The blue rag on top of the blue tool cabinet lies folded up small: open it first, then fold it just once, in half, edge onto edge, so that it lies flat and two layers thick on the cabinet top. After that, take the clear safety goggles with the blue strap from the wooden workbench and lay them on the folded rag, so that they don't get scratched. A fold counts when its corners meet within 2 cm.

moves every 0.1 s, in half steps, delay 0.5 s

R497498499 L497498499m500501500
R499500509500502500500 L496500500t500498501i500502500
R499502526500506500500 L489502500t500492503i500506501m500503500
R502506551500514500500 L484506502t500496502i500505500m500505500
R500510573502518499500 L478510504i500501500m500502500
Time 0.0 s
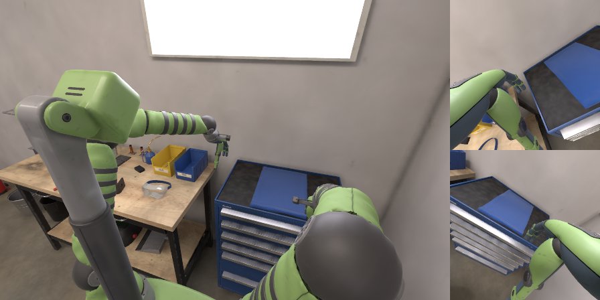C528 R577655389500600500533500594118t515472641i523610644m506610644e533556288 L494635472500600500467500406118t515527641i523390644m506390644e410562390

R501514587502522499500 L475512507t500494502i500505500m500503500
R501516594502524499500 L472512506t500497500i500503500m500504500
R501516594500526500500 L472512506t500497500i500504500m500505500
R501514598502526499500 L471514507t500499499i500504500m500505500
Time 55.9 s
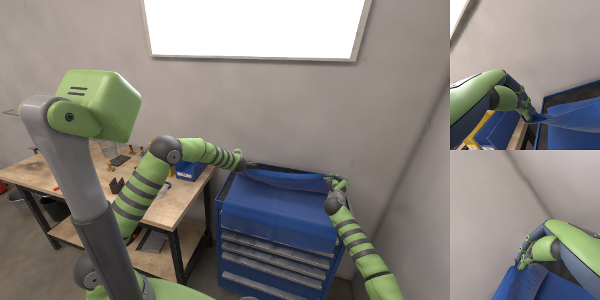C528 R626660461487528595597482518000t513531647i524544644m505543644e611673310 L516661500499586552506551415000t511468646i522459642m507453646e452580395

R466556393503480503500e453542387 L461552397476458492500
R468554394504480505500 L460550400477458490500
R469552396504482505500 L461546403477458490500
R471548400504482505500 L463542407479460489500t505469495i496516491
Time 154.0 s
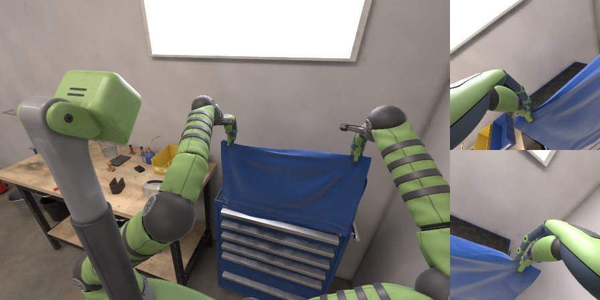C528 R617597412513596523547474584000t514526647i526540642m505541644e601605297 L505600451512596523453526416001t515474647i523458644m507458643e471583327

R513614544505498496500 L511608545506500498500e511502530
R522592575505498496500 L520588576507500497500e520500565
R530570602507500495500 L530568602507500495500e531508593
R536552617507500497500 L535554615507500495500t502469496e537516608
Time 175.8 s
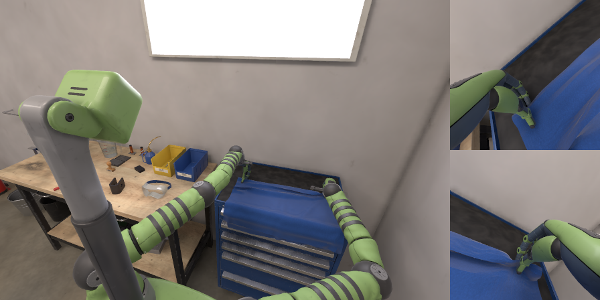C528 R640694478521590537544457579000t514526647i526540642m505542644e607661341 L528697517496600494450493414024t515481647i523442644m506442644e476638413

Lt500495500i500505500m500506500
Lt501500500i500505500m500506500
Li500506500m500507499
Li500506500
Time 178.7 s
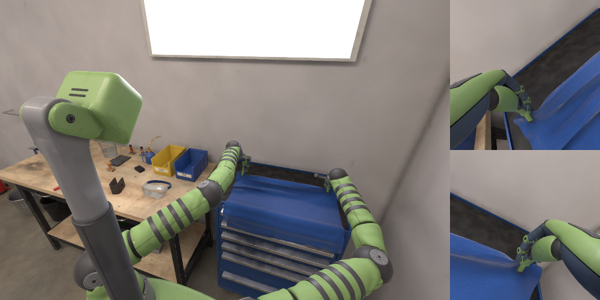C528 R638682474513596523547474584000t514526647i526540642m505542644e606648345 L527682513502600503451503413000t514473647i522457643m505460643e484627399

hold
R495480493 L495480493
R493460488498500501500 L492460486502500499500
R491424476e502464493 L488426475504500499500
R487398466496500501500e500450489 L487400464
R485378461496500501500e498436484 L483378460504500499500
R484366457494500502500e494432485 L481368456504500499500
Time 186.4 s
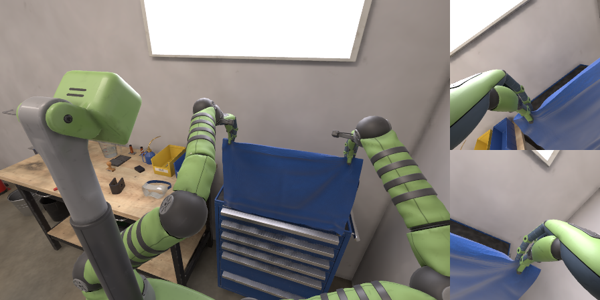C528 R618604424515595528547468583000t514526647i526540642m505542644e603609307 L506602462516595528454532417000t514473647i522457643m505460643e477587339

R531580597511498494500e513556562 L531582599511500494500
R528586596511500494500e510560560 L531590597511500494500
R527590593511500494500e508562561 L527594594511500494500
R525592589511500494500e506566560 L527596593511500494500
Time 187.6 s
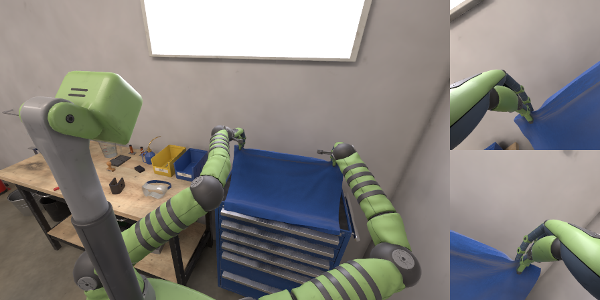C528 R634638471523587543543451576000t514526647i526540642m505542644e607633337 L523637510523587543457549424000t514473647i522457643m505460643e486606376

R524602579511500494500 L525606583511500494500
R523600577511500494500 L525606583511500494500e475610586
R523600577510500492500 L524606581510500492500e465612593
R522596575510500492500 L524602579511502494500e452612598
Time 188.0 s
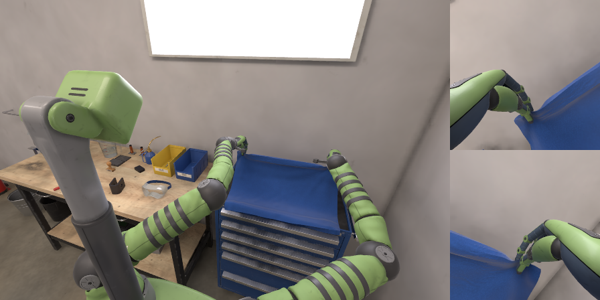C528 R638655485526584547541446574000t514526647i526540642m505542644e605645348 L527654525526584547459554426000t514473647i522457643m505460643e487620388

R521592571509500495500 L522596575509502495500e434602598
R518578564 L521584567
R516566554 L517572556
R512552538 L513554540
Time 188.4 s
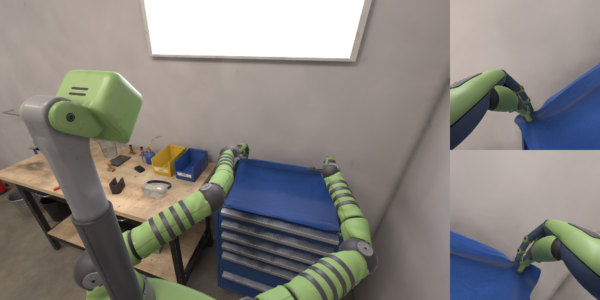C528 R643671498528581552540441571000t514526647i526540642m505542644e599655359 L532671539528581552460559429000t514473647i522457643m505460643e484636402

R507538523 L505534526503500497500
R504522509501502497500 L502514512
hold
hold
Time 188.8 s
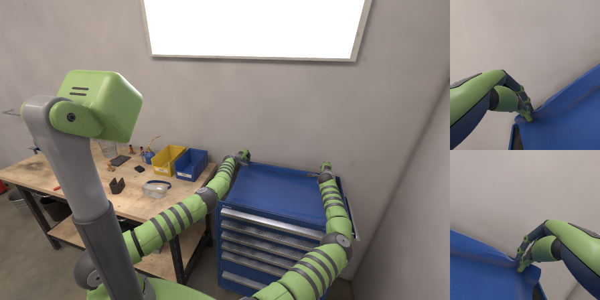C528 R647686510530578555538438568000t514526647i526540642m505542644e589661373 L537687551530579554461562432000t514473647i522457643m505460643e473650418

hold
hold
hold
hold
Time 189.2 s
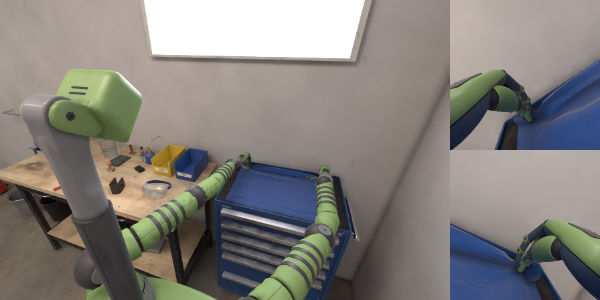C528 R649692515530578555538437568000t514526647i526540642m505542644e583662379 L539693556531578555462563432000t514473647i522457643m505460643e463655426

R494496496 L493498494
R493496494
hold
hold
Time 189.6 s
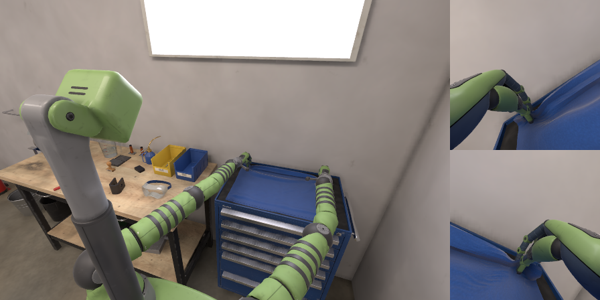C528 R649693515531578555538437568000t514526647i526540642m505542644e583662380 L539693556531578555462563432000t514473647i522457643m505460643e463655427

L494498496
hold
hold
hold
R496498495502500499500t503529497i493490494m501492495 L495498498502500499500t502473497i496514492m500507496
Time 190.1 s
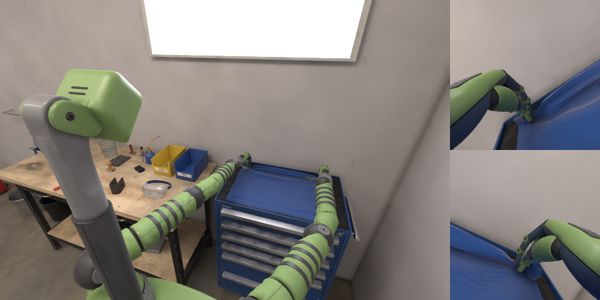C528 R649693515531578555538437568000t514526647i526540642m505542644e583662379 L539693556531578555462563432000t514473647i522457643m505460643e463655426

R495498493t502519498i496497497m501499497 L497498499504500499500t502483498i499505496m501499498
R496498495504500499500t501503500i499510500m501511499 Lt501497500i501491500m501487501
R499496496504500499500t501503499i500509500m500508499 L497494499504500499500t501499499i503491500
R497492499t501495500i500514501m500513500 L499492498503500497500t500507500i501486500m500484501
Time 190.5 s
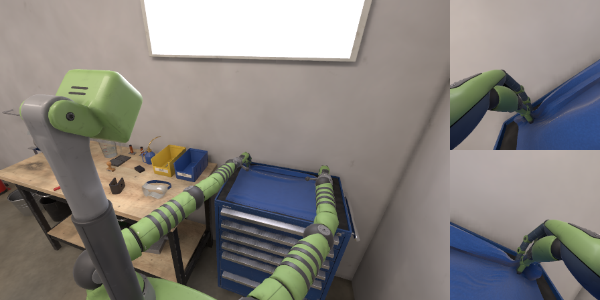C528 R649693515531578555538437568000t514526647i526540642m505542644e583662379 L539693556531578555462563432000t514473647i522457643m505460643e463656427

R496490500503500497500t501497500i499508501m500505500 L497490499t500504499i501494500m500495500e483510511
R496488501t500492500i500508500m500507500 L496488500503500497500t500507500i500493500m500494500e476514516
R498484501t500497500i500501500m500501500 L495484498502500499500t500503500i500498500m500499500e470510518
R497480499502500499500t500493500i500506500m500506500 L494482496t500508500i500494500m500494500e476508516
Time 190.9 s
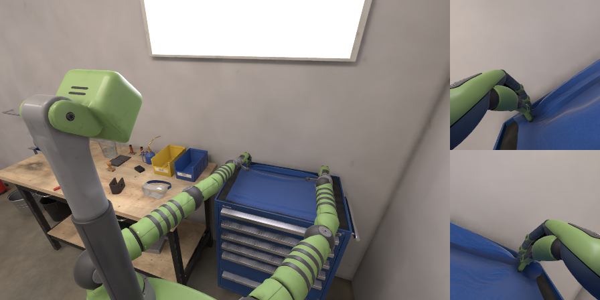C528 R649693515531577556538436567004t514530646i524548643m506550643e584663378 L539693557531577556462564433005t515470647i523450643m506450643e461657428

R497474499t500494500m500505500 L496476495
R497460497 L496462495
R493450494t500497500 L495448493e524464489
R491444486496500501500 L493442488496500501500e544440470
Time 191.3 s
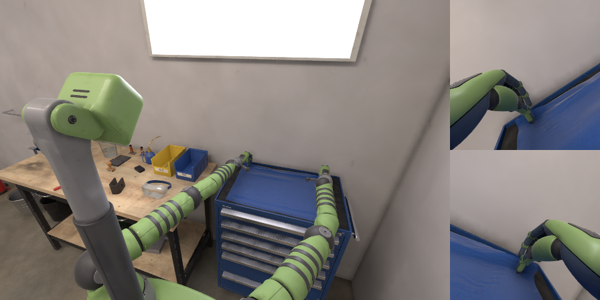C528 R649691515532576557537435566018t515525646i523559643m506558643e583663379 L539691558532575557463566434020t515476647i523441643m506441644e458658430

R490442478491500505500 L491442478493500505500e558422456
R489448470488500507500 L491452465488500507500
R485458465484500508500 L487460460486500508500
R484472470488498507500 L485472465488500507500
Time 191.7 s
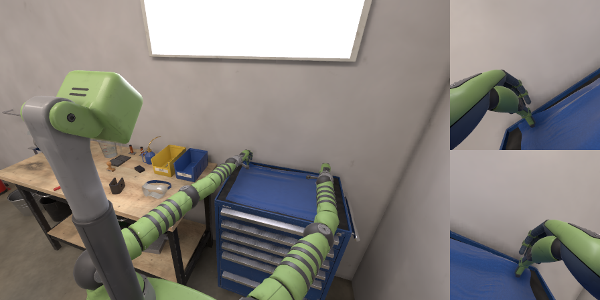C528 R650687516532575557537434566029t515519647i523563644m507563643e584660379 L539687558532575557463566434029t515481647i524436643m506437644e458657430

L486484475491500505500
R492492490
R494494496498500501500
hold
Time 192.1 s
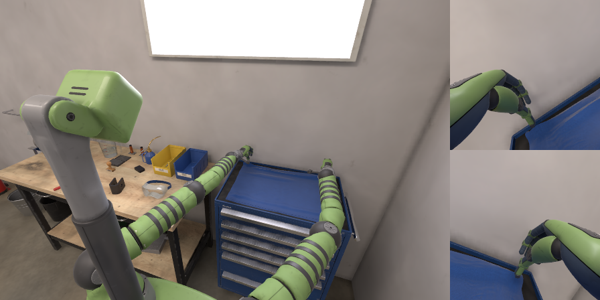C528 R648679512530579553539439569029t515518647i523563644m507563643e588654375 L539679554530579553461561431029t515481647i524436643m506437644e466644423

hold
hold
hold
hold
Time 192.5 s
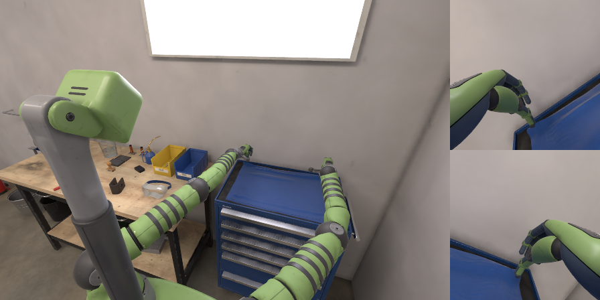C528 R647677510528582551540442571030t515518647i523563644m507563643e590652373 L537678552528582550460557429029t515481647i524436643m506437644e469640420

R497496499
L493498494
hold
hold
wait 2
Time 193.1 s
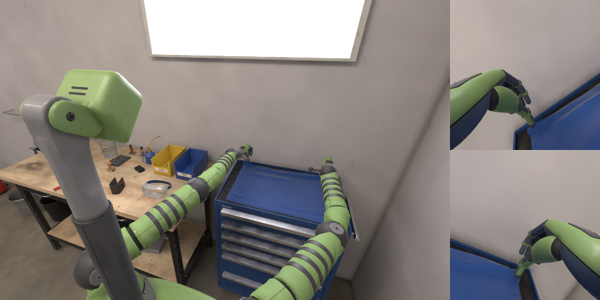C528 R647677509528582550540443572030t515518647i523563644m507563643e590652373 L538677552528582550460557429029t515481647i524436643m506437644e469640420

R495496482496500501500i500501500m500501500 L487496482496500501500t500502500i499499500m500498500
R495494464493500503500t500498500i500502500m500502500 L476494466493500503500t500503500i499498500m500497500
R493490432488500507500e548494441 L461490436488498507500t500505500i500496500m500496500
R492488407482500509500t500497500i500502500m500502500e558488422 L447488411482498509500t500503500i500498500m500498500
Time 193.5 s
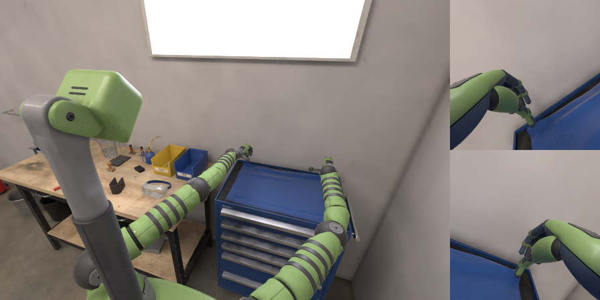C528 R648677510528582550540443572030t515518647i523563644m507563643e590652373 L537677551528582550460557429029t515481647i524436643m506437644e470639420

R490486388477500513500e560478409 L436486394477498513500t500506499i500494500m500495500
R490486378473500514500t500498500i500502500m500502500e554468407 L431486385473498514500t500503500i500497500m500497500
R488486374473500514500e549466409 L427488382472496515500t500508499i500493500m500493500
R490490371472500515500t500498500i500502500m500502500e541466410 L427490380472496515500t500503500i500498500m500498500
R490492371473500514500i500502500e535466407 L425492381472496515500t500507499i500494500m500494500
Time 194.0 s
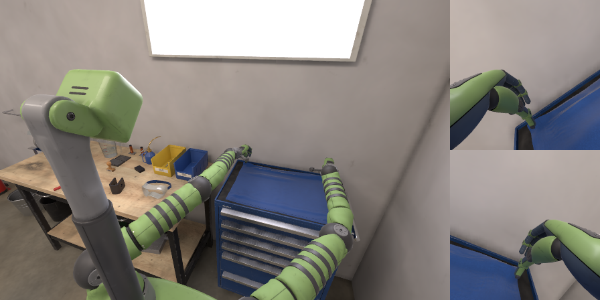C528 R647677504526585547541447574033t515517647i523565644m507565643e596651365 L534677546526584547459554426036t515485647i523433643m506433644e476630411

R491496369474500516500t500497500i500503500m500503500e531468407 L425496381472498515500t500503500i500498500m500498500
R491502369476500516500e528472410 L423502382473498514500t500508499i500493500m500493500
R492508366475500514500t500497500i500502500m499503500e524480405 L424508384475498514500t500502500i500498500m500498500
R492514366477500513500i500502500e521484409 L424516385475498514500t500507499i500493500m500493500
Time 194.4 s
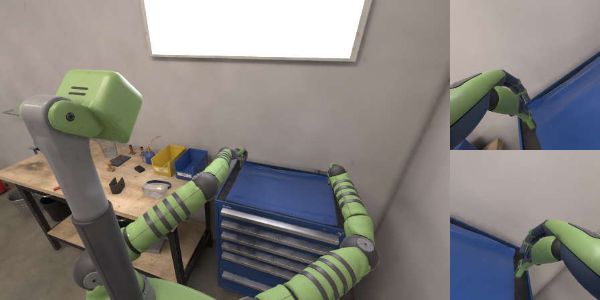C528 R646675484520592535545460580037t515515647i523567644m507567644e605646348 L523675528519592535457540419048t515490646i523428643m506428644e481614395

R494518365477500513500t500497499i500503500m500503500e516486408 L425520387477498513500t500502500i500497501m500497500
R494522372479500512500i500502500m500502500e512490408 L429522392478500510500t500508498i500492500m500492500
R495522380481500512500i500502500e509492415 L434522399480500510500t500503499i500498500m500498500
R495516401484498508500e505492434 L445518418484500508500t500506499i500494500m500494500
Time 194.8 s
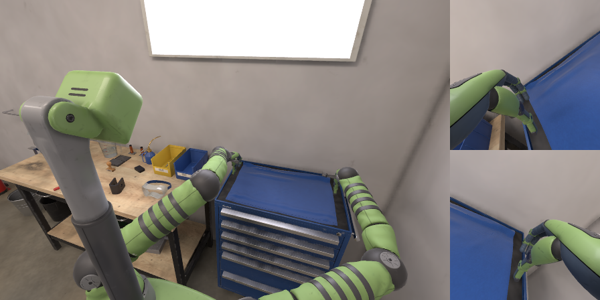C528 R644676462512597522548475584043t515512646i523570644m507570644e609641333 L512675508511597522455525414059t515496646i523422644m506422644e482603382

R496512427488500507500t500498500e502498450 L459514438488500507500t500504499
R496506456e501498474 L474508465i500497500
L485504484
L493500494
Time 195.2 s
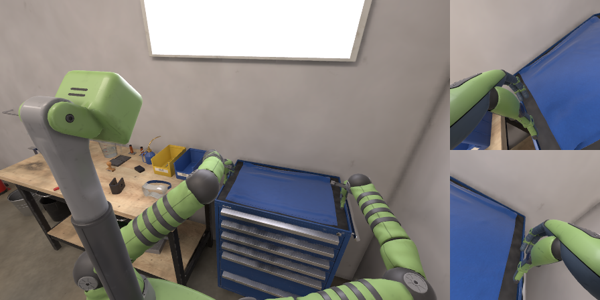C528 R643679441505599510549489587048t515510646i523573644m506573644e612638317 L500679490505599510454512412071t515502645i523416644m507416644e481596372

L497498497498500501500
hold
L497498499
hold
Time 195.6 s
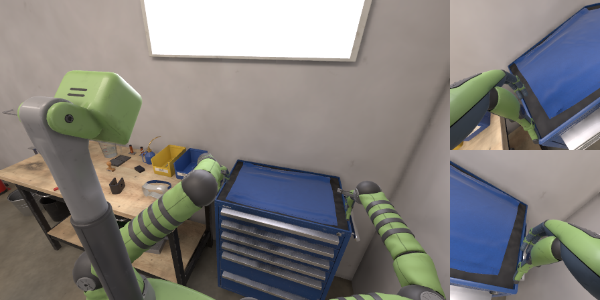C528 R642682429502600504549496587050t514508646i523574644m506573644e612638310 L494681480502600504454505411079t515506644i523412644m507412644e480594368

hold
hold
R498498501 L498498501
hold
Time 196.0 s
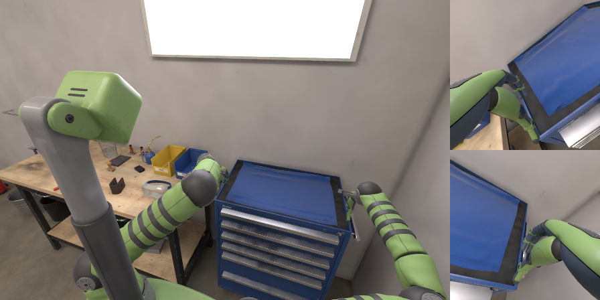C528 R642682428502600503549496587050t514508646i523574644m506573644e612638310 L493681480501600503454504411079t515506644i523412644m507412644e481594367

L498500501
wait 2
L497498499
hold
R497494497 L489496500
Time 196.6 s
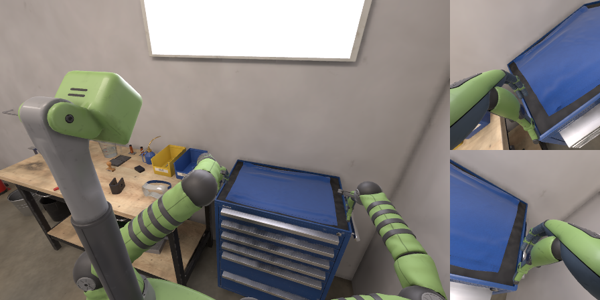C528 R642682429502600503549496587050t514508646i523574644m506573644e612638311 L493681480501600503454503411079t515506644i523412644m507412644e481594368

R497492493 L473496502500498500500
R496486489 L443494507500496500500
R494482483 L412492510498494501500e478480526
R492478479502498499500 L385490514498494501500e470474533
R493476477 L369490516496492501500e464472541
R495474474502500499500 L361490517496492501500e458472546
R495472474502500499500 L357490518496492501500e455472549
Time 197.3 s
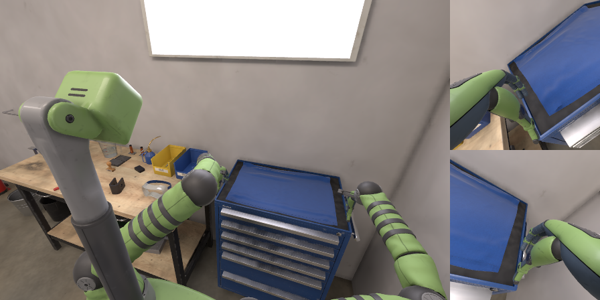C528 R642681428502600503549496587050t514508646i523574644m506573644e612637310 L492681480501600503454503411079t515506644i523412644m507412644e480593369

R492472473 L359490517498492501500e453476550
R494474472501500497500 L357488518498492501500e452476553
R494474472 L359488517496492501500e450480553
R493472475502500499500 L359488517496492501500e447482557
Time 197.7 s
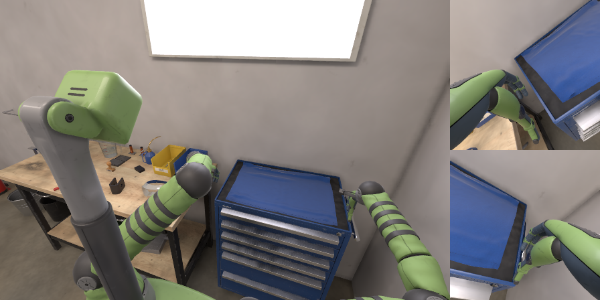C528 R642678425502600504548496587050t514508646i523574644m506573644e612635306 L474680483501600502458502409079t515506644i523412644m507412644e474588374

R493472475502500499500 L359490517496492501500e445484557
R493472475 L358490515498492501500e443486558
R494472472502500499500 L356488516498492501500e439490559
R494474472502500499500 L356490516496492501500
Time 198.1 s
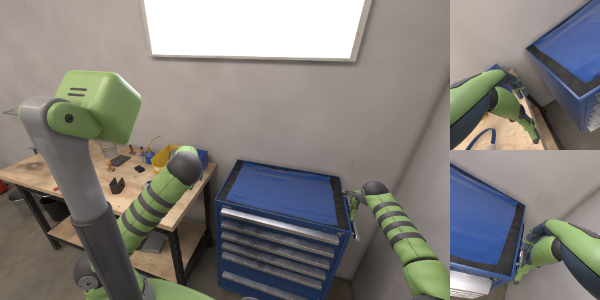C528 R641675421503600505549495587050t514508646i523574644m506573644e611633302 L452679486500600501462501408079t515506644i523412644m507412644e466584383

R494474472502500499500 L357488518496490501500
R495474474 L359490517496490501500
R493474475502500499500 L361490517498492501500
R493474475 L365490517498492501500e434506557
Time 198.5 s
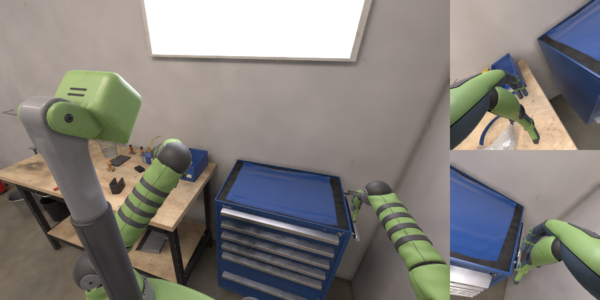C528 R641670417503600506548494587050t514508646i523574644m506573644e610631298 L429677489500600499466499406079t515506644i523412644m507412644e457581392

R494476479502500499500 L381490513498494501500
R494480483 L407492510498494501500
R498488488 L438494506
R497492493
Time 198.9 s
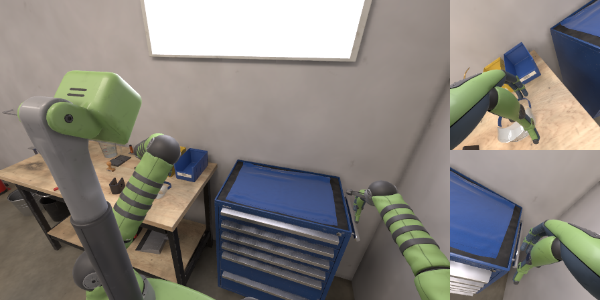C528 R640667413504600507548492587050t514508646i523574644m506573644e609629294 L407675492499600497471497404079t515506644i523412644m507412644e445581402

L485498501
hold
hold
hold
